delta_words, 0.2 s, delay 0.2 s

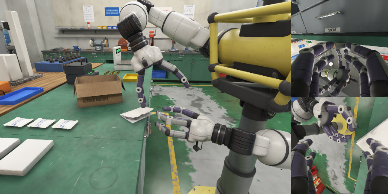R 91 257 723, 47 88 -3, -88 48 6, 202, tips 29 -117 235, 29 117 234, -29 117 234, -29 -116 235. L 91 369 675, -83 0 56, -56 -10 -82, 42, tips 29 34 235, 29 -34 235, -29 -34 235, -29 34 235. Camera 376, 0 36 93, 100 -1 0

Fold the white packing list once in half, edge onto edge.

R left 24 down 3 near 6t500500500i500500500m500500500r500500500 L left 1 away 1 tipaway 14 tipright 9 open 1t500500500i500501500m500500500r500500500
